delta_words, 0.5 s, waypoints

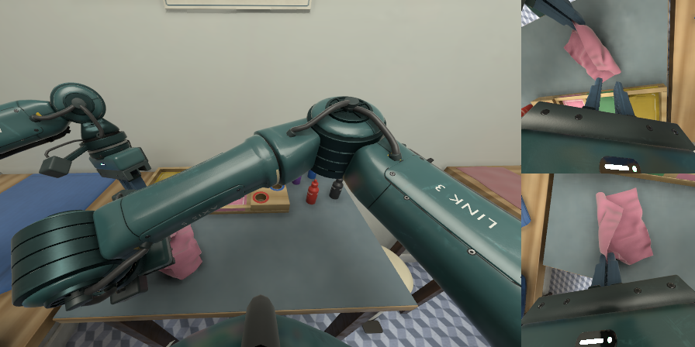R -210 339 155, -21 91 36, 89 2 45, 2. L -261 286 274, 20 97 -15, -88 25 41, 22. Base. Head 0 37. Camera 399, 0 60 80, 100 0 0

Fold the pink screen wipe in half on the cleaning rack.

R right 20 up 2 near 6 tipnear 10 ccw 3 tipleft 3 close 2 L right 0
